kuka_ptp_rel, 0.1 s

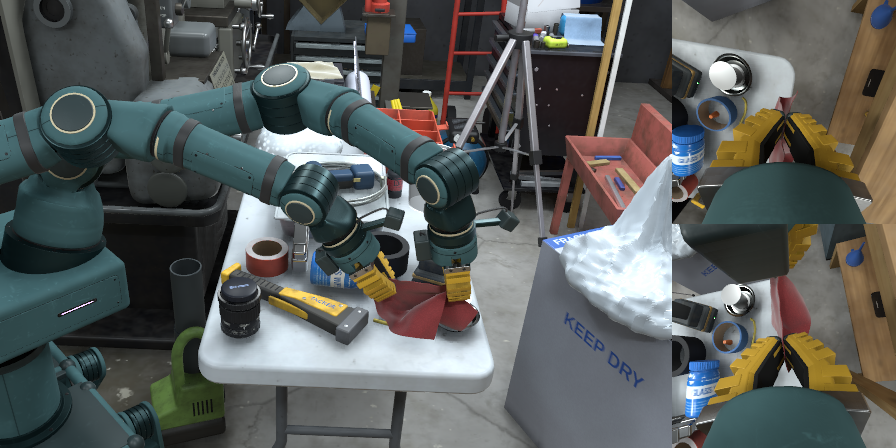R joints -71 89 -58 52 -113 -41 157, 554 424 169, 39 46 -80, 71 -71 -7, 0. L joints 53 58 64 66 -82 80 -128, 634 505 170, 10 20 -97, 71 -70 -7, 0. Torso joints 15. Camera 1095 -239 772, -60 62 -51, 70 72 4

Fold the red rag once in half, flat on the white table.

R: GRIP(0.0)
L: GRIP(0.0)
